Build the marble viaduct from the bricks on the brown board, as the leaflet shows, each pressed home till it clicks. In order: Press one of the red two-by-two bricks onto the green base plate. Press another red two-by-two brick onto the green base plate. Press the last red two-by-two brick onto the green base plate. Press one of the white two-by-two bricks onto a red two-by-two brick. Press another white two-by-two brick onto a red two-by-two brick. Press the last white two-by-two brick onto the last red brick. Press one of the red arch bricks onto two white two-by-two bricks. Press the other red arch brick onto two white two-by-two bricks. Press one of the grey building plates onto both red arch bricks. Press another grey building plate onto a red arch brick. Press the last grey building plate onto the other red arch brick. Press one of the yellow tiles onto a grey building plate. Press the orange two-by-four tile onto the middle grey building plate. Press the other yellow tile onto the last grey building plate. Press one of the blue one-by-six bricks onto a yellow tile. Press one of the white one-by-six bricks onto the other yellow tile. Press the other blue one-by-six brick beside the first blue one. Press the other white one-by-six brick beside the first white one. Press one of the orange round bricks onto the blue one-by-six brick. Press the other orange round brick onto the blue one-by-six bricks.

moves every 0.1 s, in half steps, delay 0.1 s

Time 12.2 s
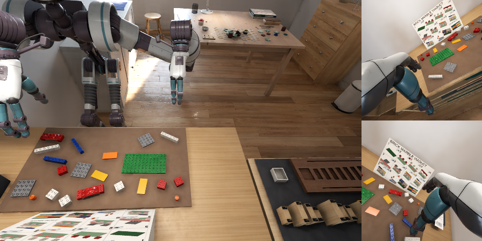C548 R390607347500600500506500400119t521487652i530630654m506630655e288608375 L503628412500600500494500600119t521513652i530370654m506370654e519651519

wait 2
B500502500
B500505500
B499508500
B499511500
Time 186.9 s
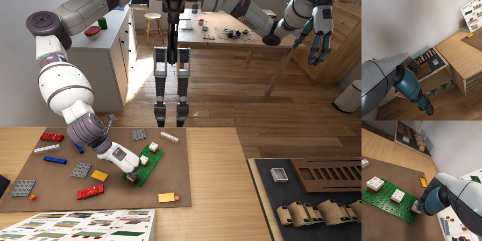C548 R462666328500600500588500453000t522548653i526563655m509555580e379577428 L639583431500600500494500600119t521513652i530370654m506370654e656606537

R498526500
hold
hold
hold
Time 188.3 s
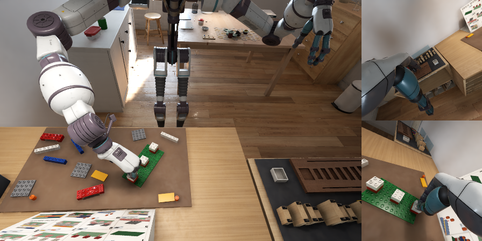C548 R462667328500600500588500453000t522549653i526565655m509556579e379578428 L639583431500600500494500600119t521513652i530370654m506370654e656606537

R496492501t503524490i504472487
R498486502t503515495i503485494
R500484502t503511497i502490497m500499502
R502492500t503515495i502487495m500499503
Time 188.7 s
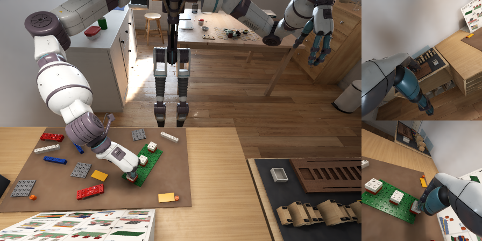C548 R461665328500600500588500453000t520549653i526562654m509556579e378577428 L639583430500600500494500600119t521513652i530370654m506370654e656606537

Rt503518494i502482493
Rt502510497i501492497m500500502
Ri500493497m500500502
Ri500492497m500500502
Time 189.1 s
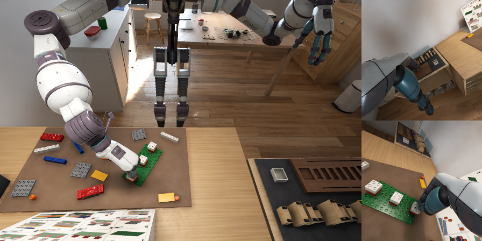C548 R461664328500600500588500453000t521549653i527562655m509555582e378576428 L639583430500600500494500600119t521513652i530370654m506370654e656606537

Rt504526489i504474488m500500499
R500504502m500500497
R500504502m500500496
Rm500501497
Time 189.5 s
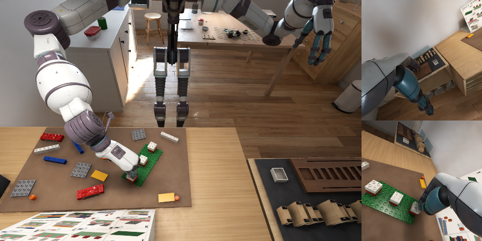C548 R461664328500600500588500453000t519551652i526563655m509555582e378576428 L639583430500600500494500600119t521513652i530370654m506370654e656606537

hold
Rm500501499
Rm500500499
R496498499500502500500t505521492i504478491m500499500
R487492496500508500500t503504497i500496497m500499506
R466490488500520500500t502485501i498515500m500498510e483480506
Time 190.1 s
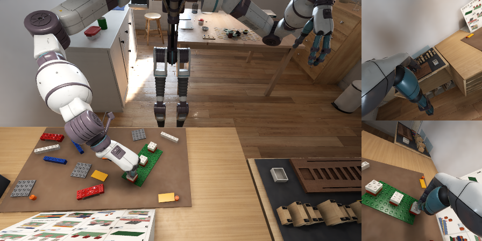C548 R461663328500600500588500453000t519551652i525563655m509556579e378576428 L639583430500600500494500600119t521513652i530370654m506370654e656606537

R443496479500532500500t502482501i497522500m500500508e475476511
R422506474500542500500t501482502m500500508e472478516
R411518469502550500500m500500503e474482516
R407518466500554500500t500496500m499500503e477480513
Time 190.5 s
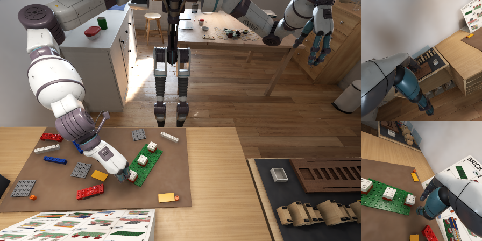C548 R450663325500600500576500435014t521534653i523582655m509555589e373572431 L639583430500600500494500600119t521513652i530370654m506370654e656606537

R409522467500552502500i500502500m499500502e483484510
R419520470498546502500i500501500e489488507
R432522476498540502500m500500501e493496505
R449524482498530500500e498502502
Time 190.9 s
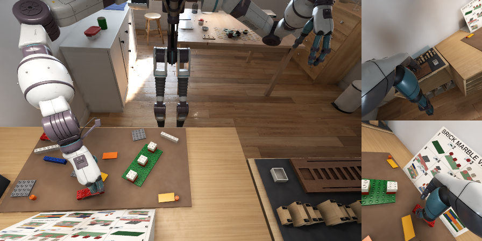C548 R433666318501600501550501413019t521531653i523585655m508554592e369569433 L639583430500600500494500600119t521513652i530370654m506370654e656606537

R468524488498518500500
R483522494500508502500
R494520499
R498510498
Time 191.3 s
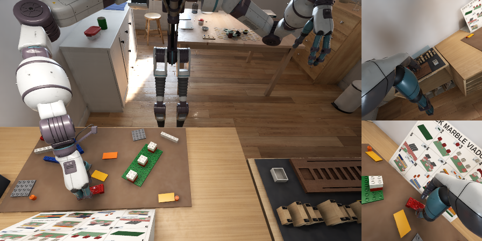C548 R423671315501600501533500405019t521531653i523586655m508554593e370570433 L639583430500600500494500600119t521513652i530370654m506370654e656606537

R500504500
hold
hold
hold
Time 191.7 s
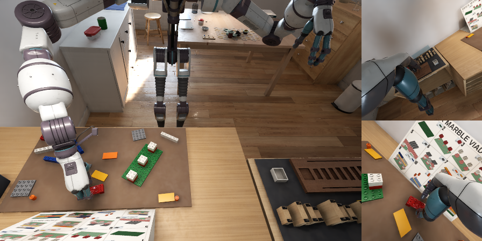C548 R423673315500600501533501405019t521531653i523586655m508554593e370571433 L639583430500600500494500600119t521513652i530370654m506370654e656606537

hold
hold
R500500498
hold
hold
R500500500
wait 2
R498510498498502500500
R493518495
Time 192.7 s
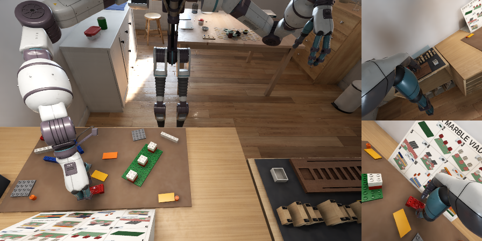C548 R423672314500600501533501405019t521531653i523586655m508554593e370571433 L639583430500600500494500600119t521513652i530370654m506370654e656606537

R496522497
R498518498
R500512500
hold
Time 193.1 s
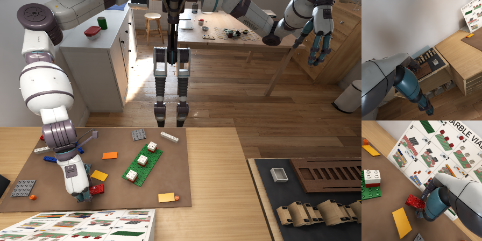C548 R422676314500600500532500405019t521531653i523586655m508554593e371573432 L639583430500600500494500600119t521513652i530370654m506370654e656606537

R502500500
hold
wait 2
Rt500502500i500498500
Rt500505500i500495500
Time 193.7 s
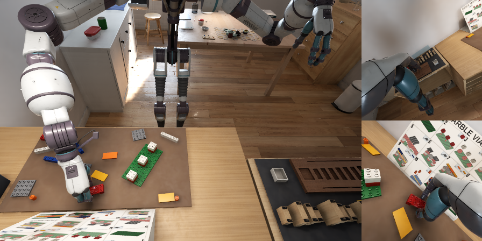C548 R422677314500600500532500405019t521531653i523586655m508554593e372573432 L639583430500600500494500600119t521513652i530370654m506370654e656606537

Rt500505500
Rt500505500i500495500
Rt500502499i500497499
Rt501505499i501495499m500500496
hold
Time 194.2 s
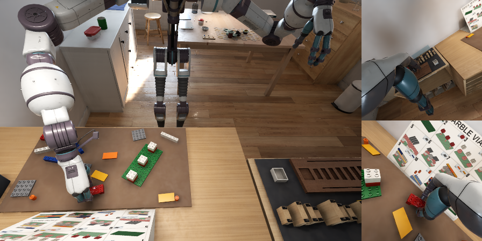C548 R422677314500600500532500405014t521534654i523583655m508554593e372573432 L639583430500600500494500600119t521513652i530370654m506370654e656606537

Rt501506499i501494499m500500496
Rm500500496
hold
Rm500500496
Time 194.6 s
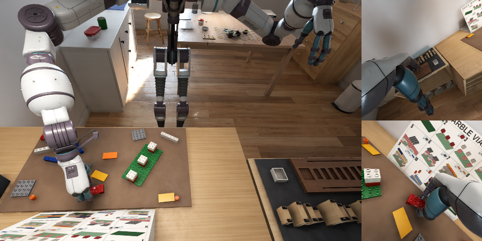C548 R422677314500600500532500405014t521534653i523582655m508554589e372573432 L639583430500600500494500600119t521513652i530370654m506370654e656606537

R500498500
R502482504500498500500m500500496
R509464511500494500500
R532454528500486500500e479470509
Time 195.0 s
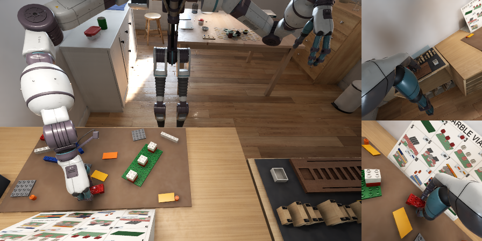C548 R423676314500600500532500405014t521534653i523582655m509555584e371573433 L639583430500600500494500600119t521513652i530370654m506370654e656606537

R557458549502476500500e477470511
R575462563502468500500e477476513
R581464568502464500500e482482514
R584466570502462500500e485486512
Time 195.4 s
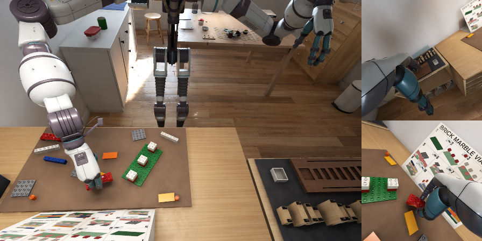C548 R433667323500600500547500412014t521534653i523582655m509555582e366567435 L639583430500600500494500600119t521513652i530370654m506370654e656606537

R588470571502462498500e491488507
R588482575502464498500e498494500
R588486571502464500500e504498498
R586494572502462500500e509504493
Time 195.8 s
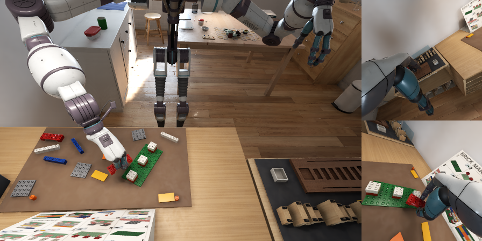C548 R449661336500600499566500425014t521534653i523582655m509555582e364564437 L639583430500600500494500600119t521513652i530370654m506370654e656606537

R584500570504464499500e513508488
R572502559502468498500e513508488
R559504549502474498500
R541510535502482500500
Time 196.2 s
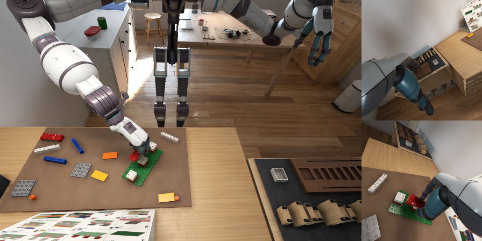C548 R468660352499600499585500447014t521534653i523582655m509555582e366565435 L639583430500600500494500600119t521513652i530370654m506370654e656606537

R525518523502488500500
R511516511
R504510503
R502504500
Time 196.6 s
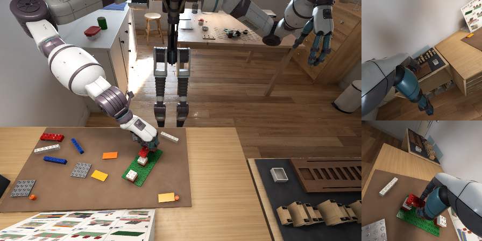C548 R474662358499600500590500456014t521534653i523582655m509555582e368567434 L639583430500600500494500600119t521513652i530370654m506370654e656606537

R500504500
hold
hold
hold
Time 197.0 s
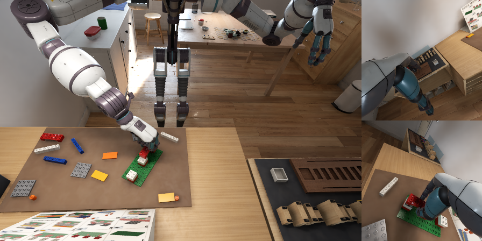C548 R475663358500600500590500456014t521534653i523582655m509555582e368568433 L639583430500600500494500600119t521513652i530370654m506370654e656606537

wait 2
R500504500
R500508500
R500510500
R500506498
R500506498
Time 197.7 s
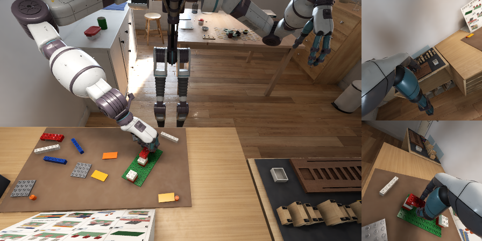C548 R475664358500600500590500456014t521534653i523582655m509555582e368568433 L639583430500600500494500600119t521513652i530370654m506370654e656606537

R500504500
R500504502
hold
hold
hold
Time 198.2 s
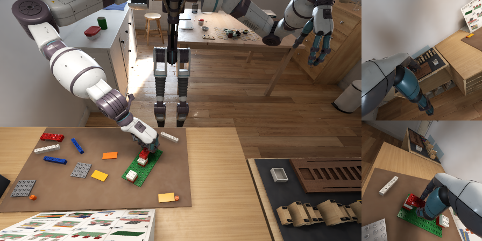C548 R475665358500600500590500456014t521534653i523582655m509555582e369569433 L639583430500600500494500600119t521513652i530370654m506370654e656606537

hold
R500502500t500503499i500497499
R500500500t501500500i500499500
R500498500t500499500i500501500
R500496500t500499500
R500490500t500499500i500501500
R500480500t500499500i500501500
R500474500t500497500i500503500
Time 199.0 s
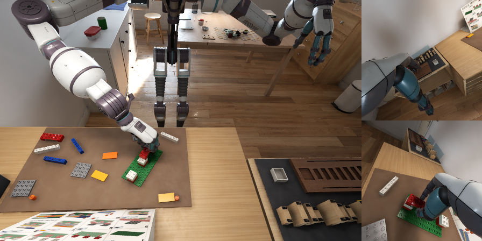C548 R475664358500600500590500456016t521532653i523583655m509555582e368568433 L639583430500600500494500600119t521513652i530370654m506370654e656606537

R500476500500498500500t500498500m500500503
R500486500m500500507
Rm500500508
R500500500m500500507
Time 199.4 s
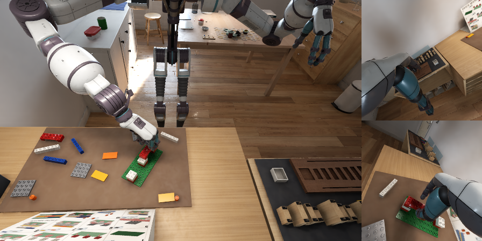C548 R475660358500600500590500456020t521530653i523586655m509554585e368567434 L639583430500600500494500600119t521513652i530370654m506370654e656606537

Ri499499500e502492498
hold
Rm500500501
Rt500502500i500497500m500500501
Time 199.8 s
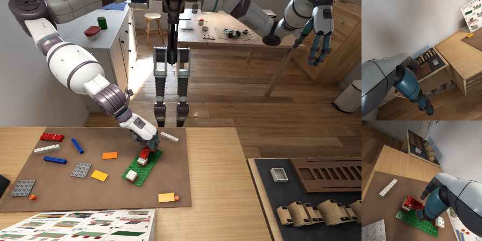C548 R475659358500600500590500456020t521530653i522586655m509554592e368566434 L639583430500600500494500600119t521513652i530370654m506370654e656606537

Rt500505500i501494500
Rt500505500i501493500
R500502498t500505500i501493500
Rt500504500i501494500
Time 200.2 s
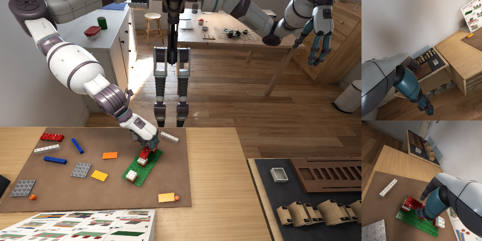C548 R475660358500600500590500456015t521533653i523582655m509554592e368566434 L639583430500600500494500600119t521513652i530370654m506370654e656606537

Rt500504500i501494500
Rt500505500i501494500
R502500500t500505500i500494500
R502502500t500505500i500494500
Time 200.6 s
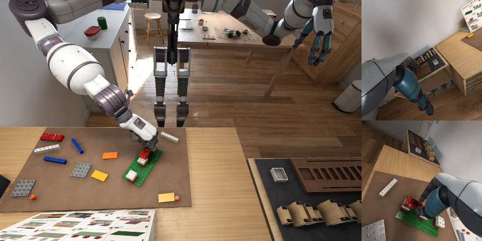C548 R475660357500600500590500456006t521538653i524574655m509554592e368566434 L639583430500600500494500600119t521513652i530370654m506370654e656606537

Rt500505500i501494500
R500502498t500505500i501495500
R500500498t500505500
Rt500505500
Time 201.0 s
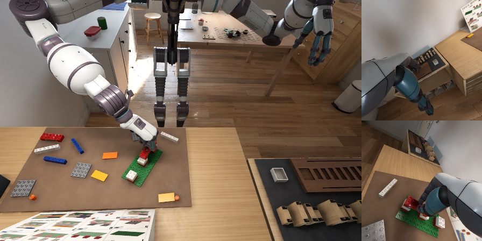C548 R475660357500600500590500456000t522545653i525567656m509554592e368566433 L639583430500600500494500600119t521513652i530370654m506370654e656606537

Rt500505500
Rt500504499i500497499
Rm500500499
hold
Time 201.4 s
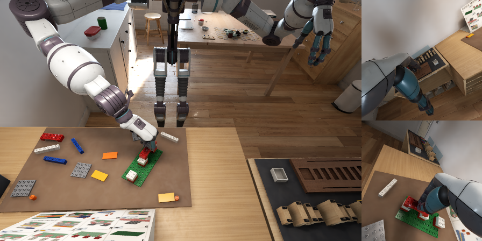C548 R475660357500600500590500456000t521548654i525564655m509554592e368566433 L639583430500600500494500600119t521513652i530370654m506370654e656606537

R500502500i500499500
R500506500
R500510500t501506498i501496499
R500512500t501511497i502490497m500500496
R500516500t501507498
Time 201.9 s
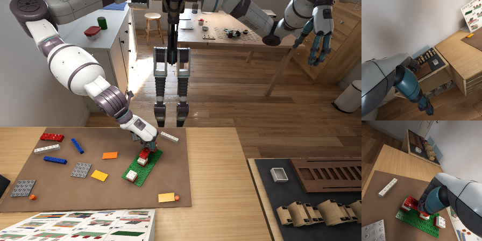C548 R475661357500600500590500456000t521548653i525565655m509554592e368567433 L639583430500600500494500600119t521513652i530370654m506370654e656606537

R500520500m500500496
R500522500m500500496
R498524500502500500500
R498526500
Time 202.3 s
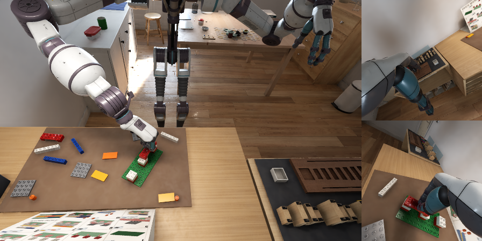C548 R475662357500600500590500456000t521547654i526564655m509554587e369567433 L639583431500600500494500600119t521513652i530370654m506370654e656606537

hold
hold
R498530500
R498534500
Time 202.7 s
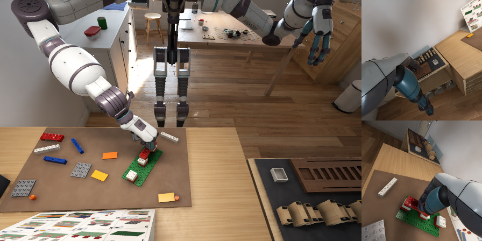C548 R475662357499600500590501456000t521548654i526564655m509554585e369567433 L639583431500600500494500600119t521513652i530370654m506370654e656606537

R498534500
hold
Rt501511497i501489496m500501498
hold
Rt502512496i502488495m500500497
Rm500500497
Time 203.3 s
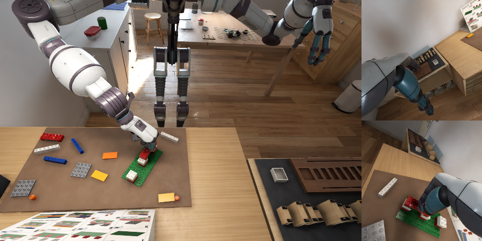C548 R475662357500600500590500456000t520546654i525564655m509555583e369568433 L639583431500600500494500600119t521513652i530370654m506370654e656606537

R496528501t502515496i502485495
R496516501t502516495i503485494m500501500
R496502501t502517495i503484494m500500502
R496496501t502518494i503482493
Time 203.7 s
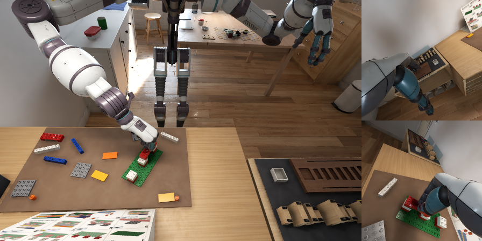C548 R475662357500600500590500456000t520546654i525564655m509555580e369568433 L639583431500600500494500600119t521513652i530370654m506370654e656606537

R498492500t502518494i502481493
R500486500t503519494i503481493e498488500
R500484502t505517495i503484494m500500499e500486500
R500492502t503503499i500501500m500500502
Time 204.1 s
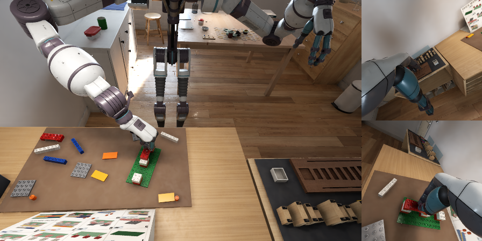C548 R475660357500600500590500456000t519548653i526561654m509555582e368567433 L639583430500600500494500600119t521513652i530370654m506370654e656606537

Ri500503501m500499505
Rt503504499i500501500m500499507
Rt504523492i503480492m500500501
R498498500t504522492m500501497
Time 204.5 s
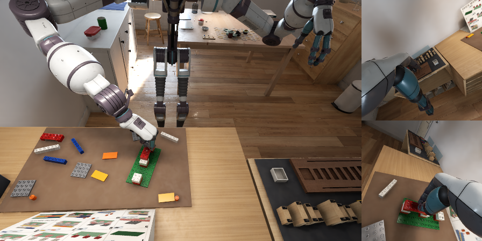C548 R475659357500600500590500456000t520548653i526564655m509554587e368566433 L639583430500600500494500600119t521513652i530370654m506370654e656606537

R486492504500504500500t503512495i501490495m500500498
R471488506500510500500t502492500i496507500m500500504
R441490510500518500500t501480501i495520501m500500507
R413498515500524500500i497519501m500500507e442484552
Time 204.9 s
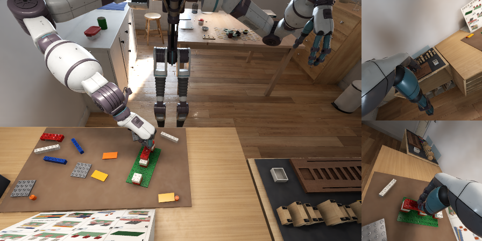C548 R472657358500600500588500453000t520549652i527564654m509554586e366564435 L639583430500600500494500600119t521513652i530370654m506370654e656606537

R396504520500528500500i496517500e436486563
R392510520500530500500e438490569
R392512520500532500500i498504500e443494570
R394514520500532500500e448498569
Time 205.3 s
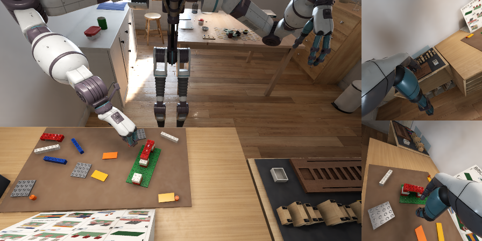C548 R451658361500600500577500437018t521531654i523584655m509554593e353562448 L639583430500600500494500600119t521513652i530370654m506370654e656606537

R394518522502530500500e451500571
R393512518500530500500e455496570
R392512520500530500500e459496570
R392514520500530502500e463496569
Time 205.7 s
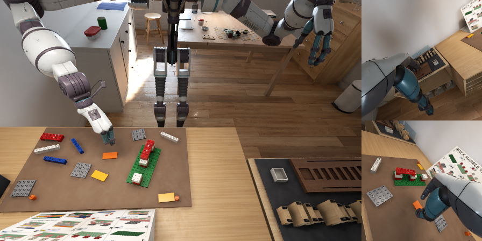C548 R428660365501600500560500420019t521530654i522586655m509554593e342561464 L639583430500600500494500600119t521513652i530370654m506370654e656606537

R389512518500532502500e468494565
R391512518500532500500
R392512520500530500500
R394512520500530502500
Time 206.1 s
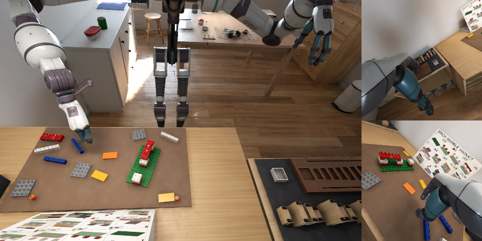C548 R405663369501600500540500409019t521530654i522586655m509554593e334560478 L639583430500600500494500600119t521513652i530370654m506370654e656606537

R394512520500532502500
R394512520500532502500
R392512520500530500500
R395512518500530500500
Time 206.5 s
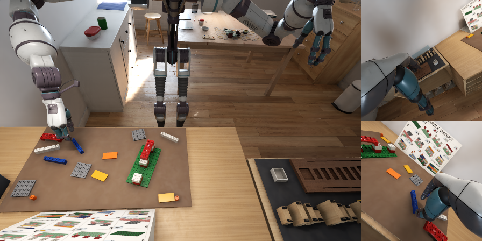C548 R382665374501600500518500402019t521530654i522586655m509554593e330559491 L639583430500600500494500600119t521513652i530370654m506370654e656606537

R403514517500528502500
R419514515500524502500
R443518511500516502500
R467524506500510502500
